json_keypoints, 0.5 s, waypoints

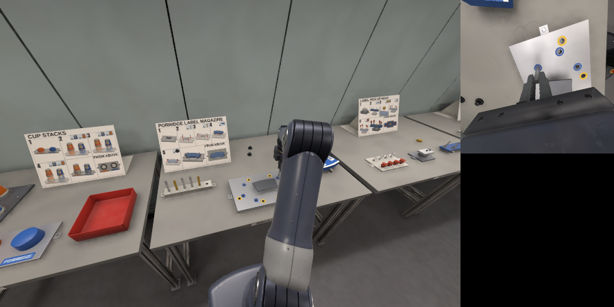R 536 -283 968, 1 -10 -100, -100 1 -1, 11. Base. Head -14 39. Camera 25 131 1553, 75 -19 -63, -25 -97 0
{"arm": {"points": [535.1, -271.4, 1087.7, 551.2, -283.0, 968.4, 520.5, -282.8, 968.2]}, "base": [0.0, 0.0, 0.000], "head": [-0.250, 0.680]}

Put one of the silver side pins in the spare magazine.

{"arm": {"points": [535.2, -271.4, 1078.1, 545.7, -283.1, 958.7, 525.7, -283.0, 958.6]}, "base": [0.1, -0.3, -0.001]}
